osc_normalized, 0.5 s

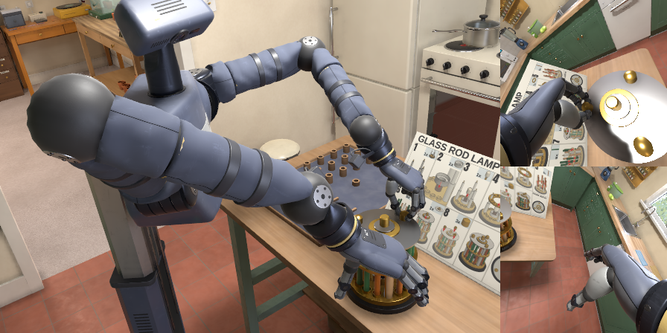R 414 -372 340, 0 0 -100, 100 0 0, 96, tips 15 -12 123, 21 106 124, 4 106 125, -13 107 122, -28 104 102. L 559 15 202, 0 0 -100, -85 53 0, 8, tips 16 -36 123, 27 -62 126, 4 -56 125, -10 -43 56, -22 -42 51. Base. Camera 287 -917 892, -8 87 -49, 99 3 -11

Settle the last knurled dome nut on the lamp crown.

[0.000, 0.000, 0.000, 0.000, 0.000, 0.000, -1.00, 0.000, 0.000, 0.000, 0.000, 0.000, 0.000, 0.000, 0.000, 0.000, 0.000, 0.000, 0.000, 0.000, 0.000, 0.000, 0.001, -0.001, 0.003, -0.004, -0.008, -0.013, 0.99, 0.003, 0.007, -0.001, 0.000, -0.009, 0.007, 0.003, -0.007, 0.002, 0.000, 0.000, 0.000, 0.000, 0.000, 0.000, 0.000, 0.000, 0.000]
